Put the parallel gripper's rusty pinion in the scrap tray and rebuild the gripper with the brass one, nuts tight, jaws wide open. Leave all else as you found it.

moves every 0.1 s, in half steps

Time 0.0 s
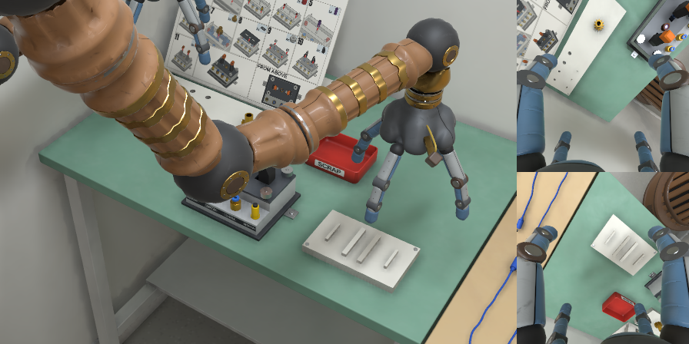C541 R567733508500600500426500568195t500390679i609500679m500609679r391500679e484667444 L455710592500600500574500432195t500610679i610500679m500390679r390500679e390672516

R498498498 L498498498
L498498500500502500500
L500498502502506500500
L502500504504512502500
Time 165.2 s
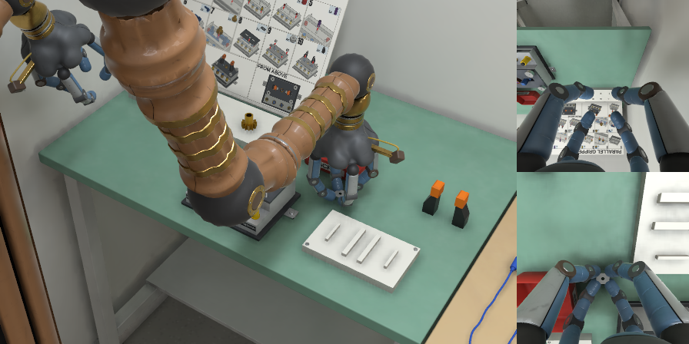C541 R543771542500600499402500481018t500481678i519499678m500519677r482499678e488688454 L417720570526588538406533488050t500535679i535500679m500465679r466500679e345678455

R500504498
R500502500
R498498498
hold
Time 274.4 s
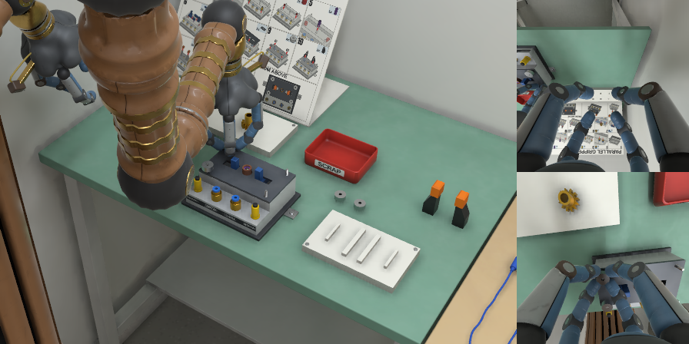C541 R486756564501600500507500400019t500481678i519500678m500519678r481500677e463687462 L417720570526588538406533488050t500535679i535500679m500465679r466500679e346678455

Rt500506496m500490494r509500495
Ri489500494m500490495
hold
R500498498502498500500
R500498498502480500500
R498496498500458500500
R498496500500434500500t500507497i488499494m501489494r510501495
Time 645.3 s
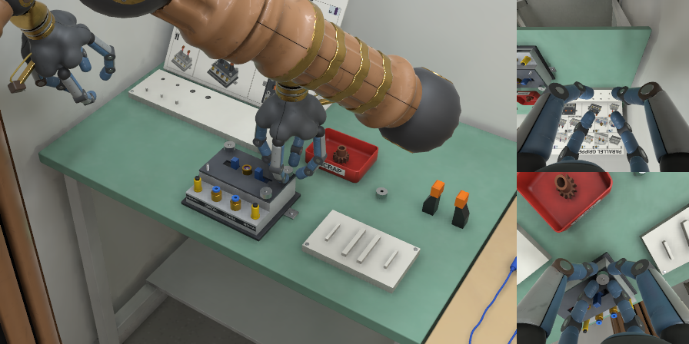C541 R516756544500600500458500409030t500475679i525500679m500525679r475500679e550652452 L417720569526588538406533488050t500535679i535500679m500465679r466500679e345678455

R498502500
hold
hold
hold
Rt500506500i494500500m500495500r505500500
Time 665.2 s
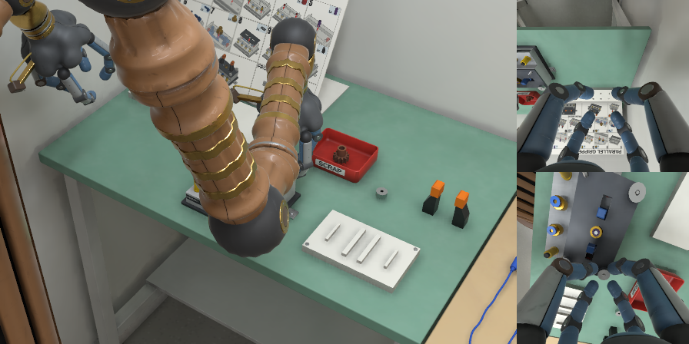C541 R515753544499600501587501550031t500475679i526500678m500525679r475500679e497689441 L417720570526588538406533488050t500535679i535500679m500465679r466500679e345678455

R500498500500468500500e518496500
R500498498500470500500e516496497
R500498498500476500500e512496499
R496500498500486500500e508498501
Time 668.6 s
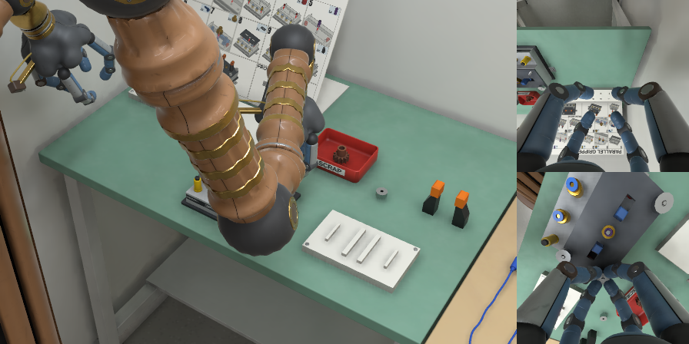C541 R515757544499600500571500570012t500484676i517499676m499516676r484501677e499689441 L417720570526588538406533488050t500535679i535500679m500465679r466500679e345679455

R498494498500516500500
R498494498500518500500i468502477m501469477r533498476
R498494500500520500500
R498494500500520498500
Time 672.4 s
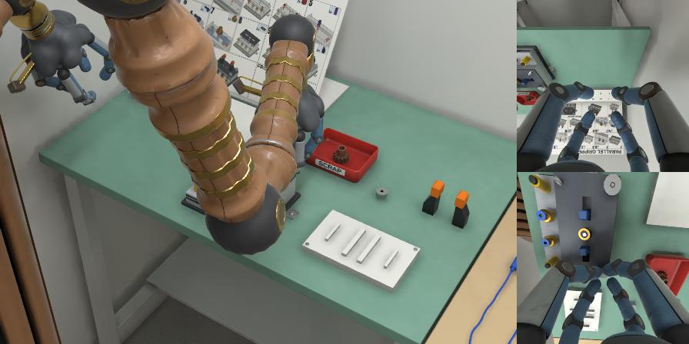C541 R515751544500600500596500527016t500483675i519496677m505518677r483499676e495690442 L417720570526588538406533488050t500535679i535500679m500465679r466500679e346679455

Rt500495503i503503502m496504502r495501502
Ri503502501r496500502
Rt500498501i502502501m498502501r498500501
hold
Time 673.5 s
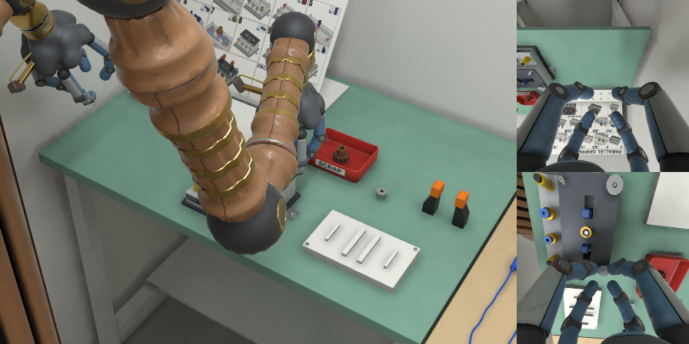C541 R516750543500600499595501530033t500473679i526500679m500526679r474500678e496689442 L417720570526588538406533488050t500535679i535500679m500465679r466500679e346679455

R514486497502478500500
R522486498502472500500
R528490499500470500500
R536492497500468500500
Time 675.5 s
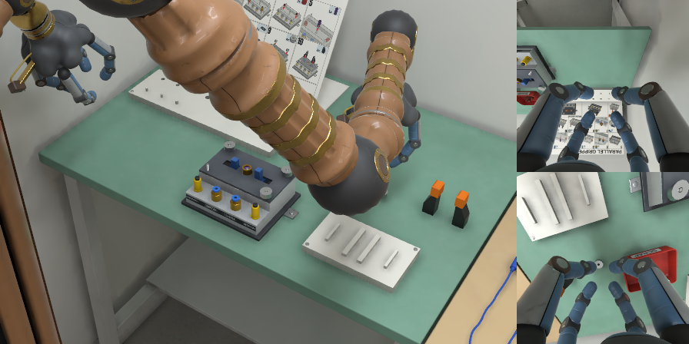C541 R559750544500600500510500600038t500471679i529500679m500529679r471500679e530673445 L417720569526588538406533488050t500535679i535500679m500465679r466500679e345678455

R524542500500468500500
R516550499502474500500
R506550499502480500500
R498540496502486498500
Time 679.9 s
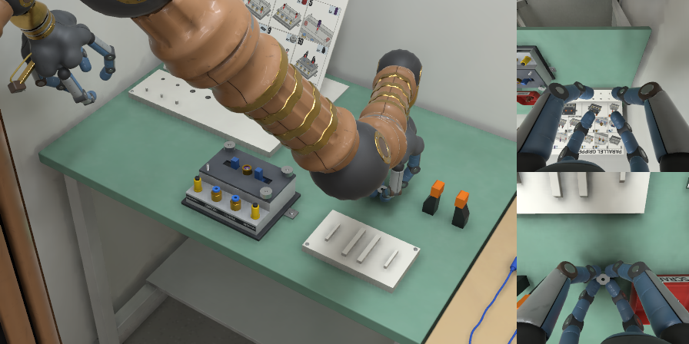C541 R564770544500600499482500598018t500482678i519500678m500520678r480500678e530671450 L417720569526588538406533488050t500535679i535500679m500465679r466500679e345678455

R494462497500496500500
R488448499500490500500e514496483
R476444502500480500500t500506497m500491496r510499495
R464448501500472500500t500507496i489500495m500490495r511499494
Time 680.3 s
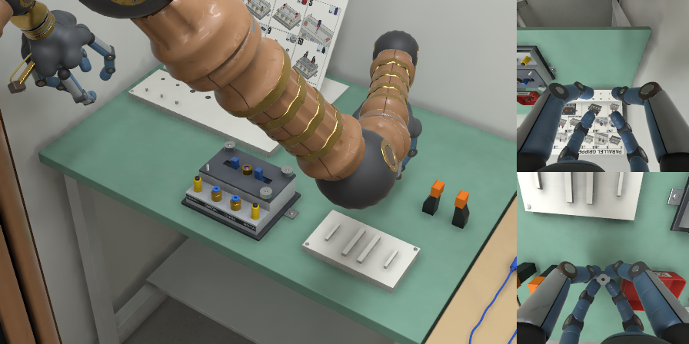C541 R561759544500600500471500596018t500482678i519500678m500520678r480500678e532672446 L417720569526588538406533488050t500535679i535500679m500465679r466500679e345679455

R456452500500468502500t500508495i488501494m500488494r513499493
R456454502500466502500t500509495i487501493
R458456502498466500500
R456464502498466500500
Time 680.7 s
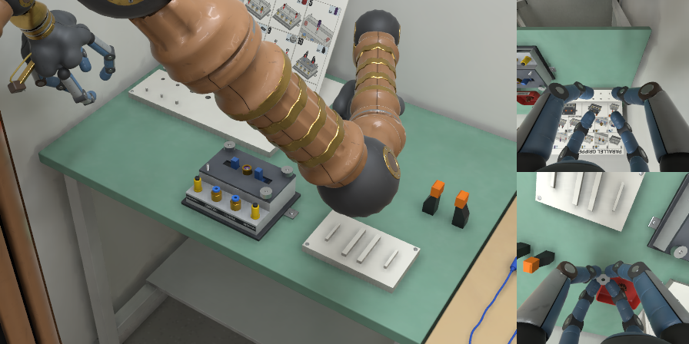C541 R551749545501600500447500585018t500483678i518500678m500520678r481500678e532672443 L417720569526588538406533488050t500535679i535500679m500465679r466500679e345679455

R452478502500466502500
R446490501500468502500
R442498501500468500500e502498500
R442498501500466500500t500507497i490500495m501490495r511499494
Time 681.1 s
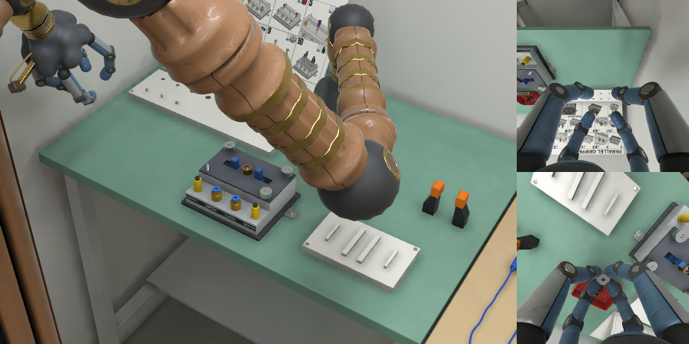C541 R540748545501600500428500569018t500483678i518500678m500520678r481500678e532672441 L417720569526588538406533488050t500535679i535500679m500465679r466500679e345679455

R444498501500466502500t500506498i491500496m501491496r510499496
R440500500498466502500t500507497i490500495m500490495r511500495
R440500502500468500500t500508495i488501493m500488494r513500493
R440500502500468500500t500507496i489501495m500490495r511500494
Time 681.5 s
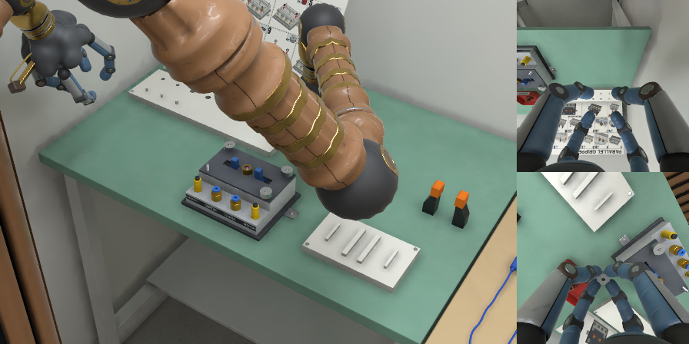C541 R527748546500600500412500548018t500483678i519500678m500520678r481500678e531672442 L417720569526588538406533488050t500535679i535500679m500465679r466500679e345679455

R442498501500466502500t500508496i488501494m500488494r513499493
R442498501500466502500i488500493m500487493
R444498501500468500500i487500493
R444498501500468500500t500508495
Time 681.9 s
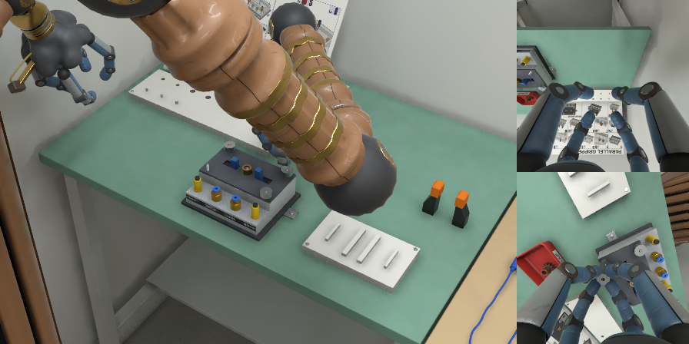C541 R516748546500600500404500527018t500482678i518500678m500520678r481500678e531672443 L417720569526588538406533488050t500535679i535500679m500465679r466500679e345679455

R444498501500466500500
R442498501500466502500
R442498501500468502500
R442498501500468500500
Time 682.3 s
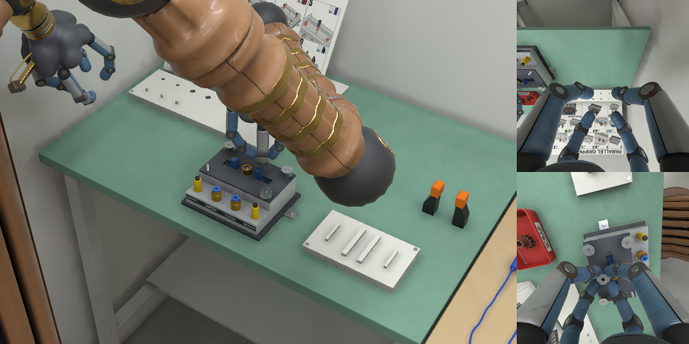C541 R502748547500600500400500499018t500482678i518500678m500520677r481500678e531671447 L417720569526588538406533488050t500535679i535500679m500465679r466500679e345679455

R444498501500466500500
R444498501500466502500
R444500501500468502500
R444500501500468500500
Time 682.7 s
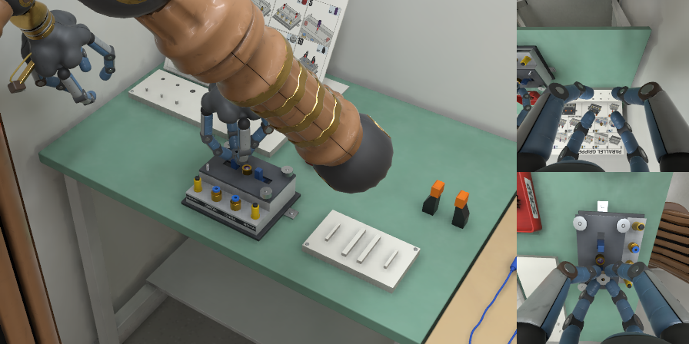C541 R489748547500600499404500473018t500482678i518500678m500520677r481500678e531670452 L417720570526588538406533488050t500535679i535500679m500465679r466500679e345679455

R444498501502466500500
R444498501502466500500
R450502501500470500500
R458510500500476502500i488501494m501488494r514499492
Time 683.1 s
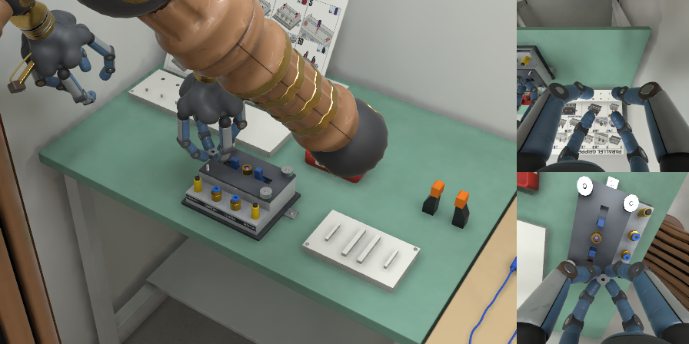C541 R478748548500600500413500451018t500482678i518500678m500520677r481500678e530668458 L417720570526588538406533488050t500535679i535500679m500465679r466500679e345679455

R474516500500486502500
R490516497
R500510498
hold
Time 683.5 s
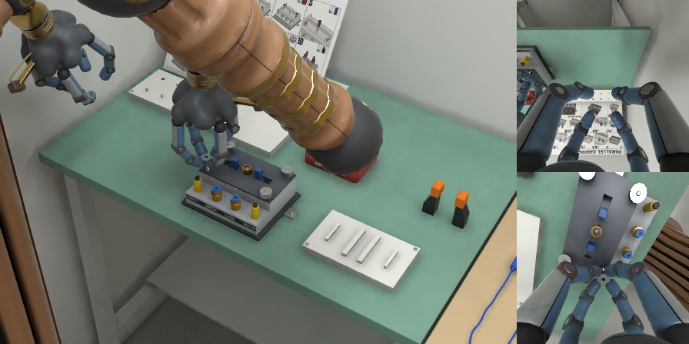C541 R476751548500600499415499448018t500483678i519500678m500520678r481500678e529669460 L417720570526588538406533488050t500535679i535500679m500465679r466500679e346679455

hold
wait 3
R500500498
Ri487502493m499488494
R500502498
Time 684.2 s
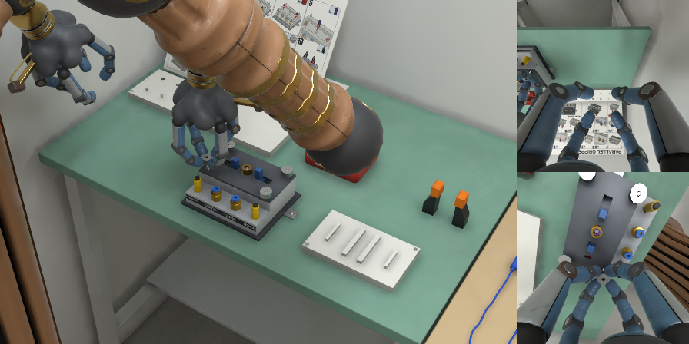C541 R476752548500600500415499448018t500483678i519500678m500520678r481500678e529669459 L417720570526588538406533488050t500535679i535500679m500465679r466500679e345679455

R500502498
R500502498
R500502498
R498504498
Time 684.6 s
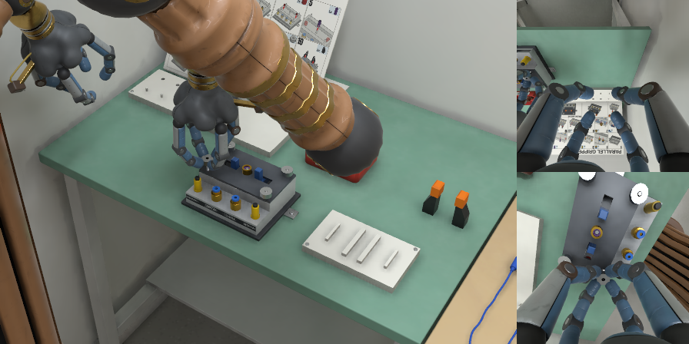C541 R476752548500600500415499448018t500483678i519500678m500520678r481500678e529669459 L417720570526588538406533488050t500535679i535500679m500465679r466500679e345679455

R498504496
R498504496
R500504498
R500506498
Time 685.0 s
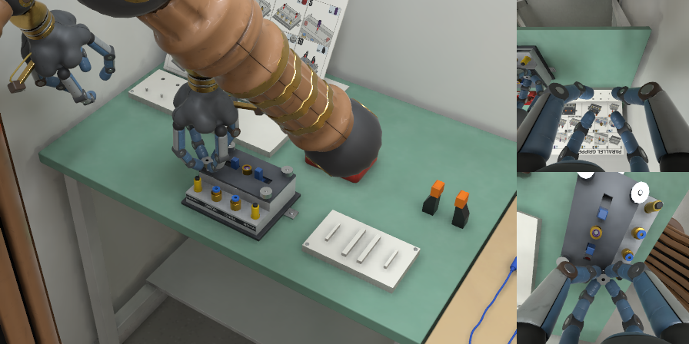C541 R476753548500600500415499448018t500483678i519500678m500520678r481500678e528669459 L417720570526588538406533488050t500535679i535500679m500465679r466500679e345679455

R498506498i487501493m501487494r513500493
R498504498
R500502498
R500502498
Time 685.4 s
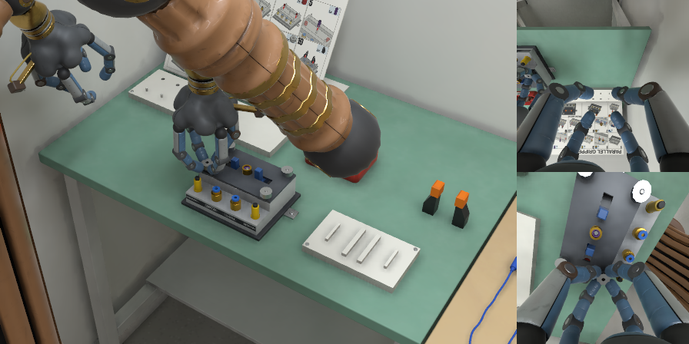C541 R476755548500600500415499448018t500483678i519500678m500520678r481500678e528669459 L417720570526588538406533488050t500535679i535500679m500465679r466500679e345679455

R498502498
R498502498
R500498498
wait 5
R498498498i486501492m501486492r515500492
R498498496500504498500t499509495i485501491m501484491r516500491
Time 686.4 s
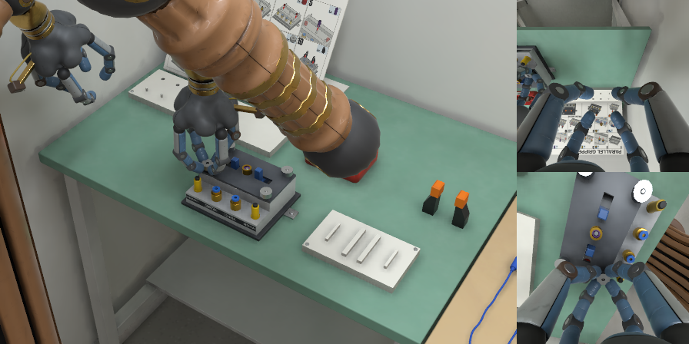C541 R476755548500600500415499448018t500483678i519500678m500520678r481500678e528670459 L417720570526588538406533488050t500535679i535500679m500465679r466500679e345679455

R498498496500522498500i484501491
R498498498500544500500
R500498498502570500500
R500498498502592500500
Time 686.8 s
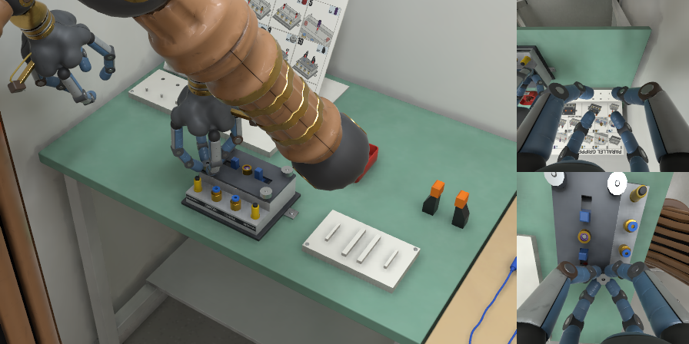C541 R476755548500600500403500478017t500483678i518499678m501520678r481501678e523674455 L417720570526588538406533488050t500535679i535500679m500465679r466500679e345679455

R498498498500600500500
R498500498500602498500
R498500498500602498500i485503491m499485491r516498490
R498498500500602498500
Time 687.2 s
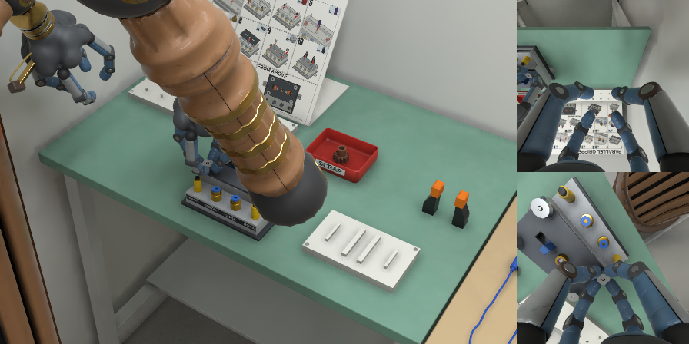C541 R476755548499600500415500553017t500483678i518499678m501520678r481500678e508684449 L417720570526588538406533488050t500535679i535500679m500465679r466500679e346679455

R498498500500600498500
R500498498500600498500e445520489
R500498498500602498500e451516491
R500498500502602498500e455514492
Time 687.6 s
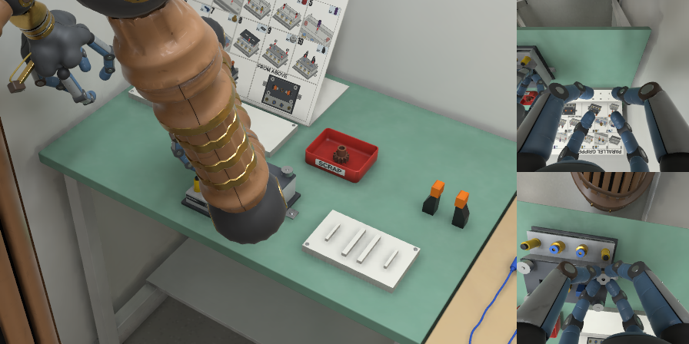C541 R476756548500600499467501594017t500482678i519499678m501520677r481499677e495689446 L417720570526588538406533488050t500535679i535500679m500465679r466500679e346679455

R500498500502600498500
R500498498500600498500r515500492
R500500498500602500500
R502500500502602500500
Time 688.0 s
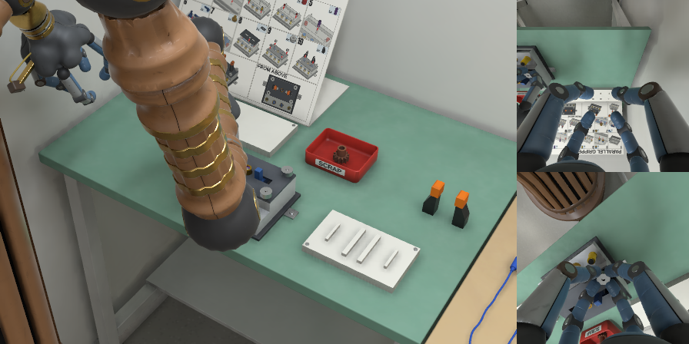C541 R476756548500600499543501590017t500482678i519499678m501519677r481499677e486691445 L417720570526588538406533488050t500535679i535500679m500465679r466500679e346679455

R500500498502598498500
R500500498500596498500
R502500498500596498500e492502501
R502500498500598500500e492502499
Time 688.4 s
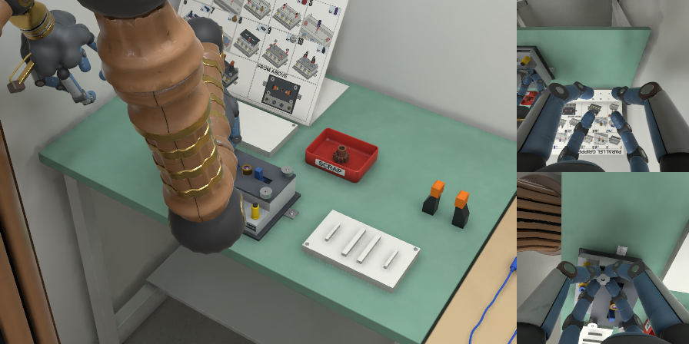C541 R476756548500600500596500528017t500482678i519499678m500519677r481499677e482692445 L417720570526588538406533488050t500535679i535500679m500465679r466500679e346679455

R500498498502598500500e490502497
R500498498502596498500
R500500496500596498500
R500498496500596500500
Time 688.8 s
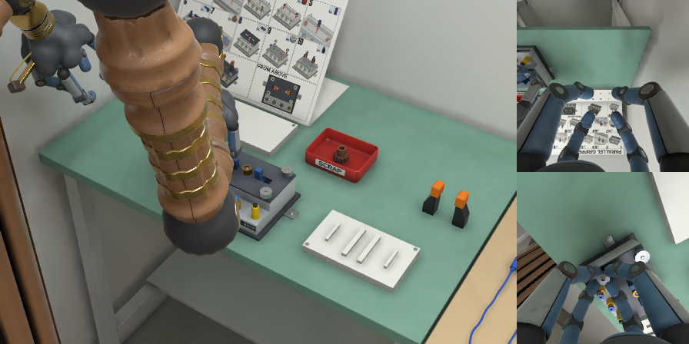C541 R476756548500600500589500455017t500482678i518499678m500519677r481499677e480692444 L417720570526588538406533488050t500535679i535500679m500465679r466500679e346679455

R500498496500584500500
R500498496500564500500
R500498496500540500500
hold
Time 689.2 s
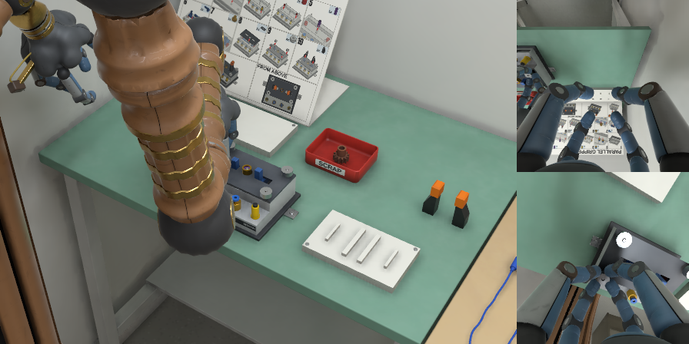C541 R476756548500600500556500417017t500482678i518499678m500519677r481499677e478692444 L417720570526588538406533488050t500535679i535500679m500465679r466500679e346679455

hold
R500498498500500500500
hold
hold
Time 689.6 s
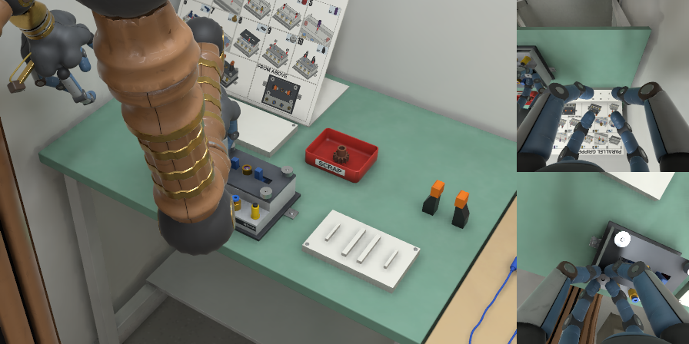C541 R476756548500600500555500416017t500482678i518499677m500519677r481499677e479692444 L417720570527588538406533488050t500535679i535500679m500465679r466500679e346679455

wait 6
Rt500507497i490503495m500491496r511500495
Rt500502499i498501499m500498499r503500499
Rt500499500i501500500m500501500r499500500
Rt500498500i501500500
Rt500498499i502500499m500501499r498500499
Rt500498499m500502499r498500499
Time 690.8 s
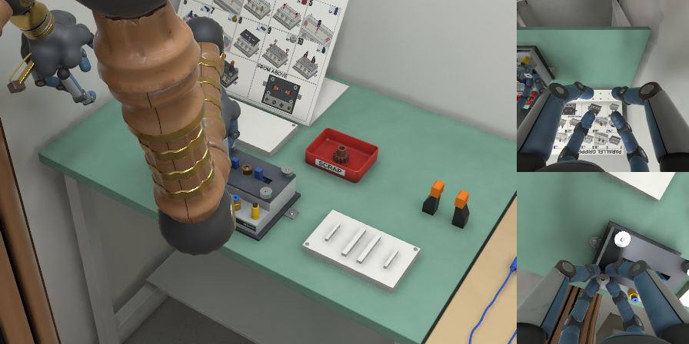C541 R476756548500600500555500417022t500480678i521499678m500521677r478499678e479692444 L417720570526588538406533488050t500535679i535500679m500465679r466500679e346679455

Ri502500500
Rt500499500r499500500
Rt500498501i502500501m500501501r499500501
R498496496t500497501i502501501
R498494496i502501501m500501502r499501501
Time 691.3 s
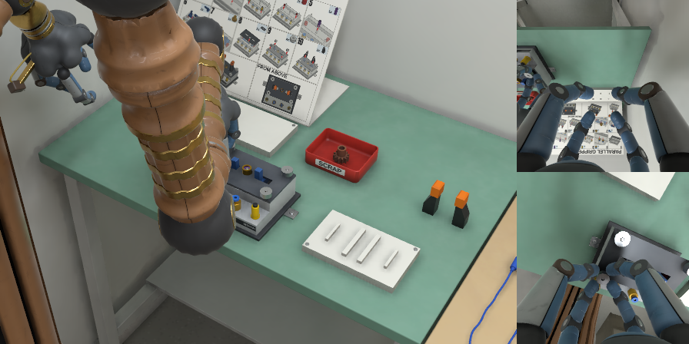C541 R476755548500600500555500417027t500477678i523499678m500524678r477499678e479692444 L417720570526588538406533488050t500535679i535500679m500465679r466500679e346679455

R500494496m500501501r499501501
R500494498500492500500
R500496498500474500500i501500500
R500498498500450500500
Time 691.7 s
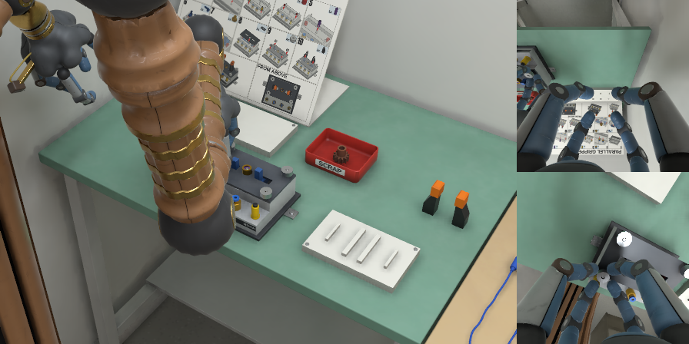C541 R476754548500600500562500422029t500476678i524500679m500524679r475500679e479692444 L417720570526588538406533488050t500535679i535500679m500465679r466500679e346679455

R498498498500428500500
R498498498502412500500
R500498498502406500500
R500500496500406500500
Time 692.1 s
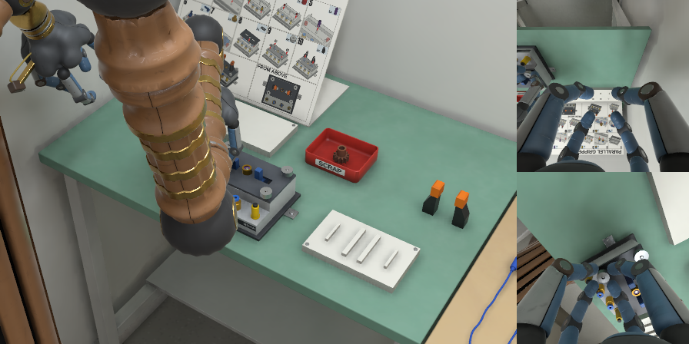C541 R476754548500600500596500474029t500476678i524500679m500524679r475500679e479692444 L417720570527588538406533488050t500535679i535500679m500465679r466500679e346679455

R500500496500406500500
R500500498500404500500e518498502
R500498498500402500500e522496504
R502498498500402500500e520496504
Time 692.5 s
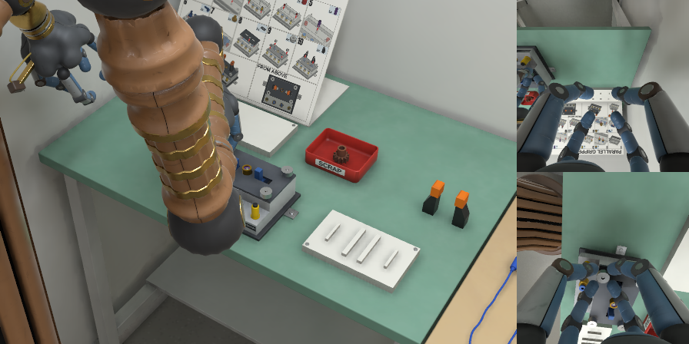C541 R476755548500600500589500546029t500476678i524500679m500524679r475500679e482692444 L417720570527588538406533488050t500535679i535500679m500465679r466500679e346679455

R500500498500402500500e518496504
R498500498500402500500e520496504
R500500498500402500500e524496504
R502498498500400500500e528494505
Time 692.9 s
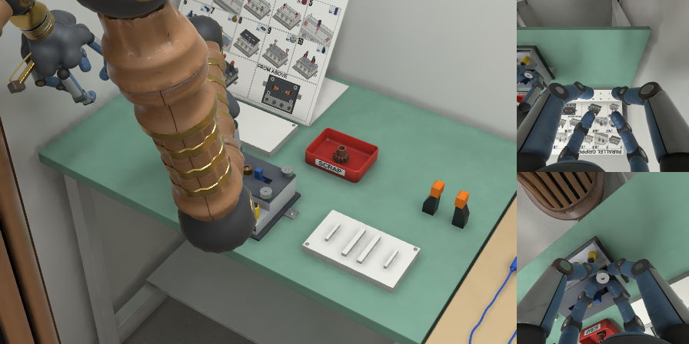C541 R476755548500600500533500594029t500476678i525500679m500524679r475500679e486691445 L417720570527588538406533488050t500535679i535500679m500465679r466500679e346679455

R500498498500398500500e534492505
R500498498500396500500
R500498498500396500500
R500498498500398500500
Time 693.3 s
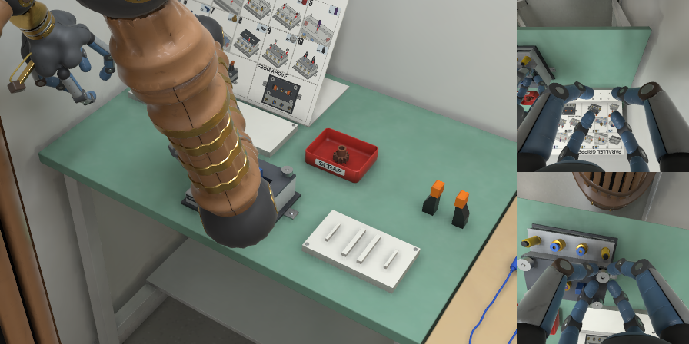C541 R476755548500600500465500594029t500476678i525500679m500524679r475500679e494689445 L417720570527588538406533488050t500535679i535500679m500465679r466500679e346679455

R500498498498398500500e563478516
R500498498498398500500e572472521
R500498498500398502500e570468521
R498498496500396502500
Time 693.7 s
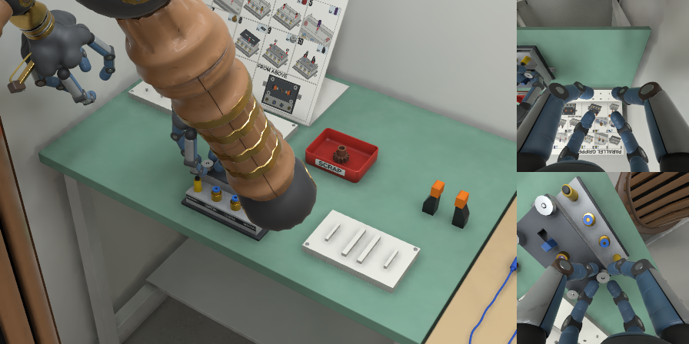C541 R476755548501600500405500532029t500476678i525500679m500524679r475500679e508684449 L417720570527588538406533488050t500535679i535500679m500465679r466500679e346679455

R500498496500396502500
R498498498500398502500
R498498498500398500500
R500498498500398500500
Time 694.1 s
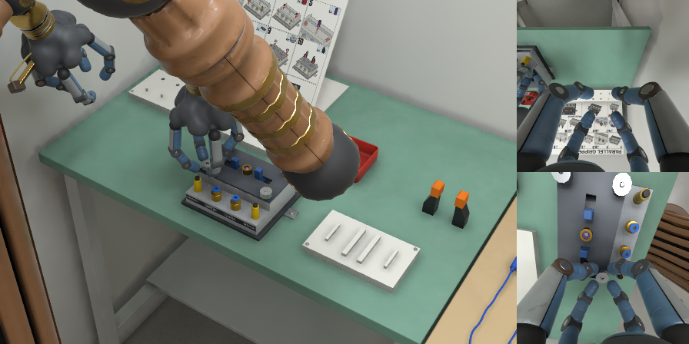C541 R476755548501600500407501464029t500476678i525500679m500524679r475500679e523674456 L417720570526588538406533488050t500535679i535500679m500465679r466500679e346679455

R500498500500398502500
R498496500498398502500
R500496500498410502500
R498498500500430502500
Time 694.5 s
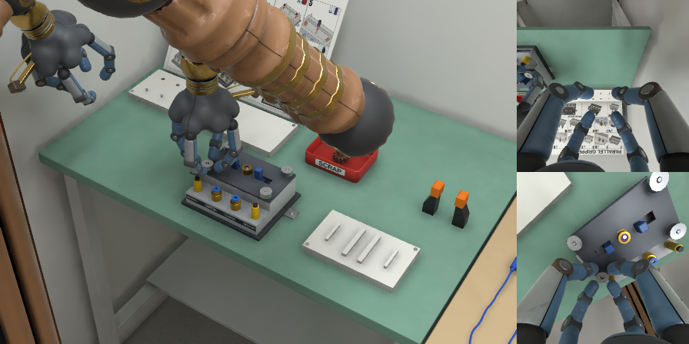C541 R476755548501600500466500406029t500476678i525500679m500524679r475500679e533663465 L417720570526588538406533488050t500535679i535500679m500465679r466500679e345679455

R498500498500456502500
R498500498500482502500
R500502498
hold
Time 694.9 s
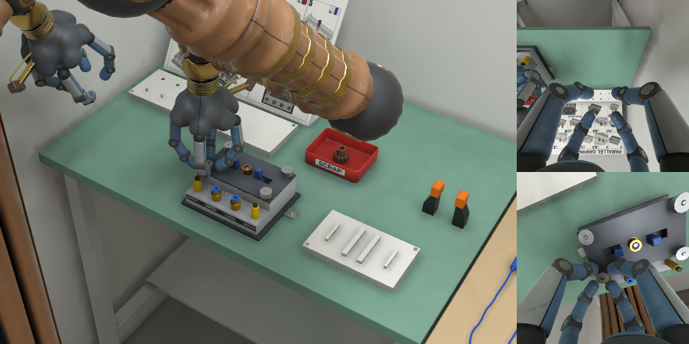C541 R476755548500600500486500401029t500476678i525500679m500524679r475500679e536660467 L417720570526588538406533488050t500535679i535500679m500465679r466500679e345679455

hold
R500500500
hold
hold
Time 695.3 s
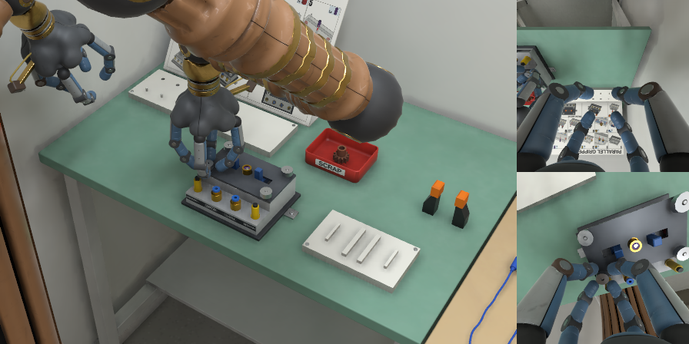C541 R476756548500600500485500401029t500476678i525500679m500524679r475500679e535660467 L417720570526588538406533488050t500535679i535500679m500465679r466500679e345679455

R498498498
Rt500504500i496500500m500496500r505500500
hold
Rt500504500i496500500m500495500r506500499
Rm500498500r501500499
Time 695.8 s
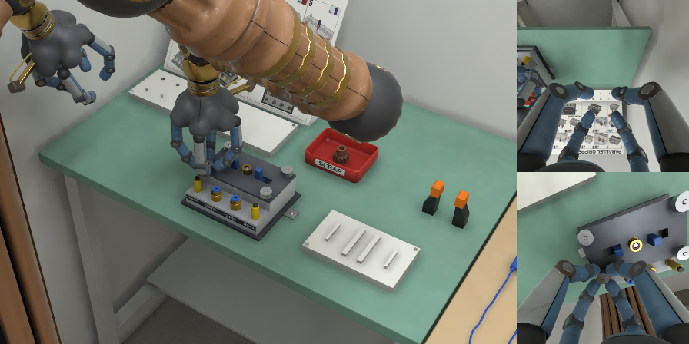C541 R476756548500600500485500401022t500479679i521500679m500521679r479500679e535660467 L417720570526588538406533488050t500535679i535500679m500465679r466500679e345679455

Rt500503499i496500498m500496498r506500497
Rt500504497i493500496m500494496r508500495
Rt500505497i492500495m500492495r510500495
Rt500506496i491500495m500491495r511500494
Ri490500495r511500494
hold
R500496498500510500500t500506497
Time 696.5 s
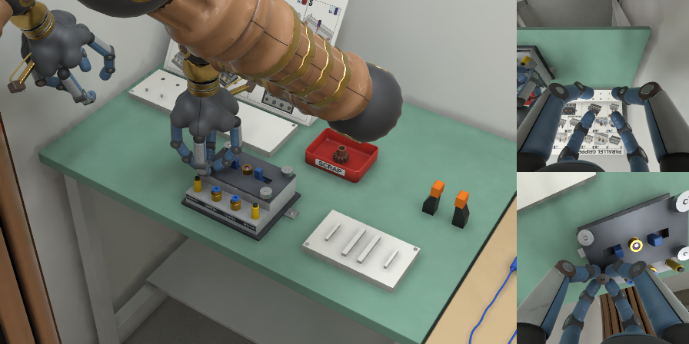C541 R476756548500600500485500401018t500481677i519500678m500519677r481500678e535660467 L417720570526588538406533488050t500535679i535500679m500465679r466500679e345679455

R500496498500532500500
R500496498502558500500r511499495
R498498498502584498500t500507497m499491495r512499494
R500496498500598498500t500508496i488500494m499489494r514499493
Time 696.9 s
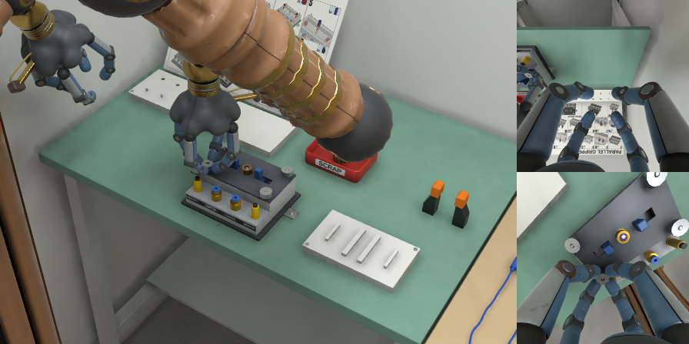C541 R476756548500600500446500416018t500481678i519500678m500519677r481501678e531667461 L417720570526588538406533488050t500535679i535500679m500465679r466500679e345679455

R500496498500602500500t500509495i486500492m499487493r515499492
R500498498500602500500i485500492m499486492r516499491
R498496498500602498500t500509495
R498496498500602498500r516498491
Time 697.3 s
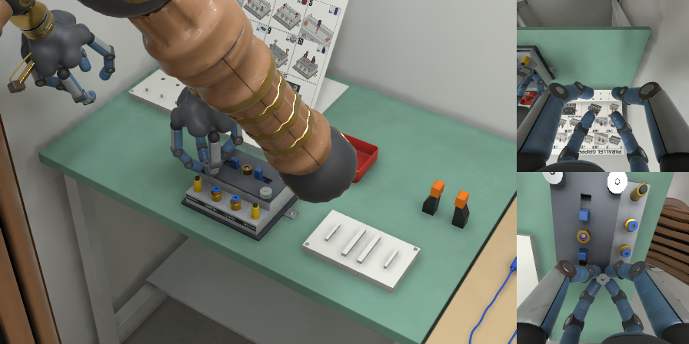C541 R476756548499600500405499469018t500481677i519500678m500519677r481501678e518678453 L417720570526588538406533488050t500535679i535500679m500465679r466500679e345679455

R498496498500602498500
R498496498500602498500
R500496498500602498500
R500496498500602498500
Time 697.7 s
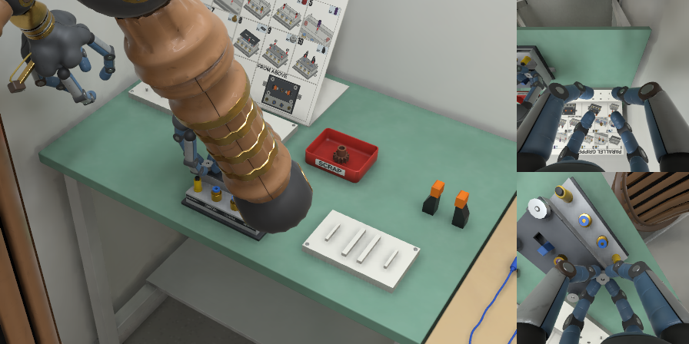C541 R476756548499600500416500554018t500481677i519500678m500519677r481500678e503686448 L417720570526588538406533488050t500535679i535500679m500465679r466500679e346679455

R500496498500602498500
R500496498500602498500e451516491
R500496498500602498500e461512492
R500496498502602498500m497487493e465510493
